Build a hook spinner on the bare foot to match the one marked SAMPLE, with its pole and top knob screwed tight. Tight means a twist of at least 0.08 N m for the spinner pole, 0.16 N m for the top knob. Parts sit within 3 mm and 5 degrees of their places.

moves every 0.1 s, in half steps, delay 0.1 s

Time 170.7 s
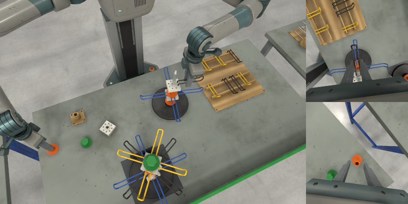C562 R382720312500600500412500547052e343624383 L544692379500600500517500402021e607627436

L500510503
L500508503
L500506503
hold
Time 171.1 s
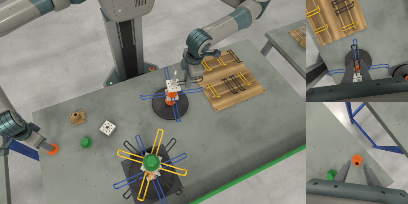C562 R382720312500600500412500547052e343624383 L544694379500600500517500402021e607628436

hold
L502500504500500500517
hold
hold
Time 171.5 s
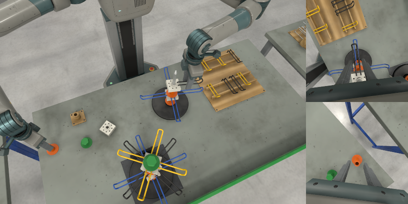C562 R382720312500600500412500547052e343624383 L544694379500600500517500402038e607628436

hold
L500496503
L500486503
L503470502500502500500
L519448508500508500500
L538432515500518500500e520460524
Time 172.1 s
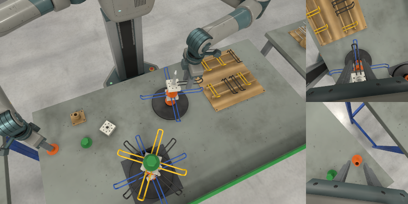C562 R382720312500600500412500547052e343624383 L544691379500600500517500401038e608626436

L566436525500534500500e538460547
L592450534500546500500e547476561
L605482539500556500500e554496573
L610510539500560500500
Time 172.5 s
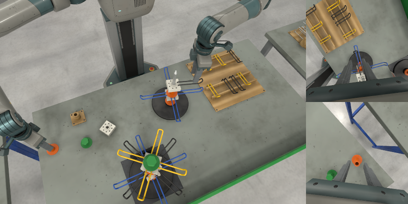C562 R382720312500600500412500547052e343624383 L556681383500600500496500400038e615621447

L608546538500562500500
L606572537500562500500
L605590539500562500500
L604598540500562500500
